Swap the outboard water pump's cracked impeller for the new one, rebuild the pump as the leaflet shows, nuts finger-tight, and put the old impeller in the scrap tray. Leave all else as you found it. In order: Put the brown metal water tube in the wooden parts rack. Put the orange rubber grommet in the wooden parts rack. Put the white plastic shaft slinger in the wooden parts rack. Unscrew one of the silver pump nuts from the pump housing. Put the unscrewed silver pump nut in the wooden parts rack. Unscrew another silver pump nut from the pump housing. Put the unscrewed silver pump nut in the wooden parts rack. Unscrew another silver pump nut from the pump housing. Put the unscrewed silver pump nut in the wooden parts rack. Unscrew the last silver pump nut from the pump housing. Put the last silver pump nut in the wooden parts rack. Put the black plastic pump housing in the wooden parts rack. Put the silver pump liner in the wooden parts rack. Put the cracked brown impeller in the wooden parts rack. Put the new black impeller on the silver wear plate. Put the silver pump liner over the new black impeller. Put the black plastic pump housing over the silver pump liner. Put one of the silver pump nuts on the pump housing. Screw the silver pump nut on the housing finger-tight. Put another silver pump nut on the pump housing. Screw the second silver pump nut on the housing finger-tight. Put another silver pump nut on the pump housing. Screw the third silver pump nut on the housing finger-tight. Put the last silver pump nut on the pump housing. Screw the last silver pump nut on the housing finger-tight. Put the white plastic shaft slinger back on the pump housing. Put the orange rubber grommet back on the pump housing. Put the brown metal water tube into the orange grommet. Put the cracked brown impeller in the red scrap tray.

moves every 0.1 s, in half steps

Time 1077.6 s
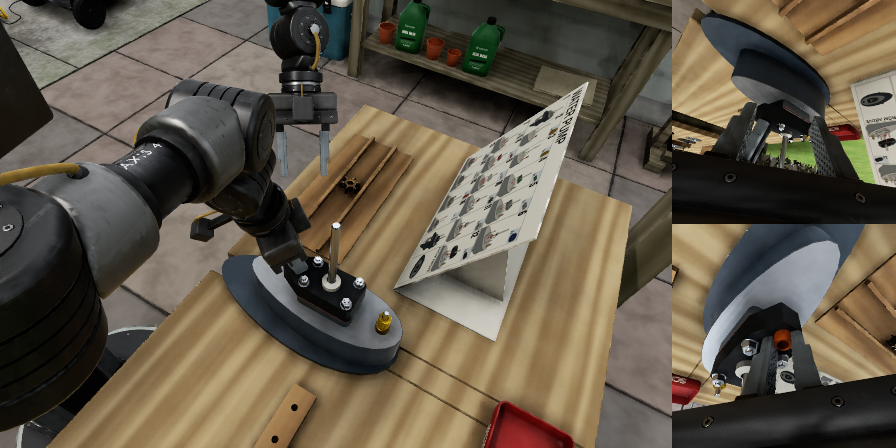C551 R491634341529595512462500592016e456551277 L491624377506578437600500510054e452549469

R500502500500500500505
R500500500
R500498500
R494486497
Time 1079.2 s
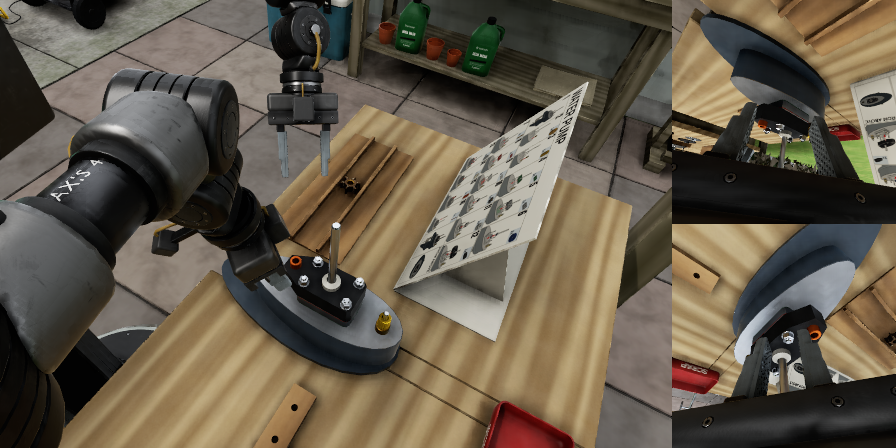C551 R484624327529595514458500591028e457545259 L491624377506578437600500510054e452549469

R484498423502484498504
R486500423503484496500
R486502421505482497500
R488504421505482497500
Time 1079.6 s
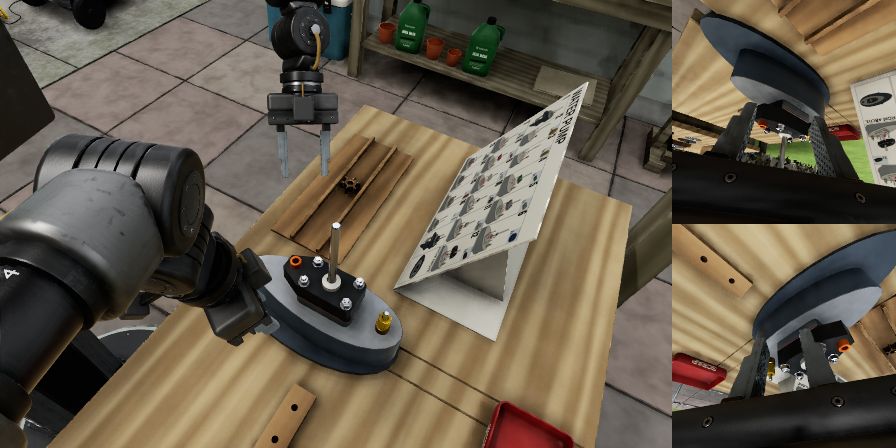C551 R481624311529594519448499585032e454545239 L491624377506578437600500510054e452549469

R490506422503482496500
R488510423503484496500e463508409
R488512421503484496505 Le500500500
R488512419503484494500
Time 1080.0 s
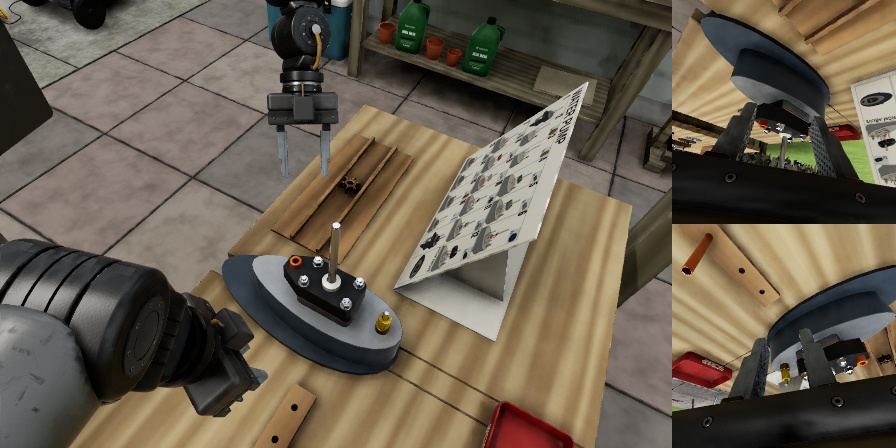C551 R479625296530592525438499578032e446546220 L491624377506578437600500510054e452548469

R490516418505482495500
R492520420505482495497
R489534425503484496500e441526426
R489542438503488496500
